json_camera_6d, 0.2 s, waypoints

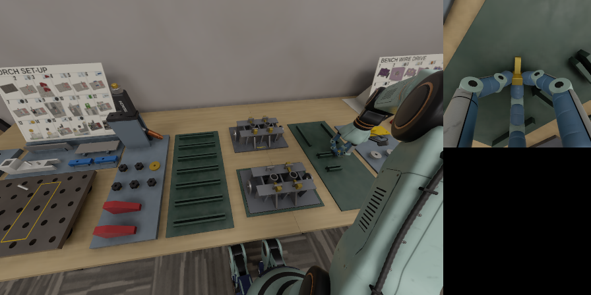R 518 14 660, 0 64 77, -94 26 -22, 6, tips 0 -14 146, 12 8 146, -4 3 145. Base. Camera 536, 0 -64 -77
{"arm": {"position": [0.518, 0.014, 0.660], "rotation": [0.342, 0.723, -0.601, -0.940, 0.264, -0.216], "gripper": 0.006, "thumb": [0.000, -0.014, 0.146], "index": [0.012, 0.008, 0.146], "middle": [-0.004, 0.003, 0.145]}, "base": [0.000, 0.000, 0.000]}

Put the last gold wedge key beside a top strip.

{"arm": {"position": [0.518, 0.013, 0.659], "rotation": [0.343, 0.723, -0.600, -0.939, 0.265, -0.217], "gripper": 0.000, "thumb": [0.000, -0.001, 0.140], "index": [-0.006, -0.003, 0.136], "middle": [0.008, -0.004, 0.136]}, "base": [0.000, 0.000, 0.000]}
